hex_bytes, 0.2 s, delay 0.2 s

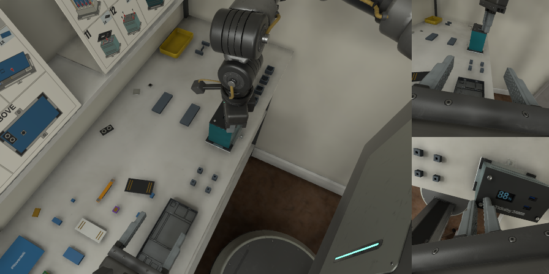R 77 618 404, 0 100 1, -5 -1 100, 12. L -79 602 137, 45 14 88, 89 0 -46, 84. Base. Camera 1585, 2 86 51, 100 -2 0

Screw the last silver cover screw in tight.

800800800800800800FFF8008008008008008003CE800800800
